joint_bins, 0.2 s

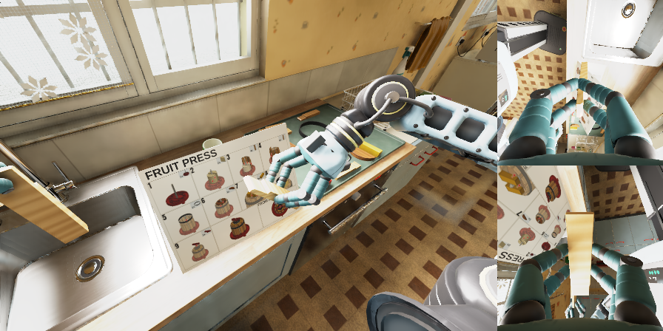R joints 74 91 -58 133 -46 70 41, 330 -173 1198, 0 71 -71, -100 1 0, 25, tips 19 -20 130, 19 21 131, -19 21 131, -19 -21 131. L joints 153 55 -113 108 -42 98 72, 357 190 1334, 3 -21 -98, 95 31 -3, 0, tips 19 2 130, 19 -7 131, -19 -10 131, -19 10 131. Torso joints 792. Base. Head -21 44. Camera 130 -30 1496, 67 -26 -69, -36 -93 0

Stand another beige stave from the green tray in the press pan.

128 128 128 128 128 128 128 23 128 128 128 128 128 128 128 128 128 128 128 128 128 128 128 128 128 128 128 0 128 128 128 128 128 128 128 128 128 128 128 128 128 118 178 129 128 128
